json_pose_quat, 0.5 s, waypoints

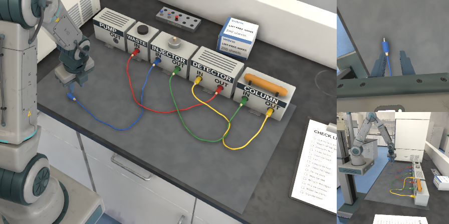R 433 183 885, 7 23 -97, 97 -26 1, 28. Base. Camera -118 -475 1804, 53 30 -79, 52 -85 3
{"arm": {"position": [0.433, 0.183, 0.885], "rotation": [0.071, -0.787, -0.604, -0.099], "gripper": 0.028}, "base": [0.000, 0.000, 0.000]}

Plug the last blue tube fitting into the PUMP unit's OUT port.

{"arm": {"position": [0.417, 0.193, 0.883], "rotation": [0.076, -0.766, -0.631, -0.093]}}
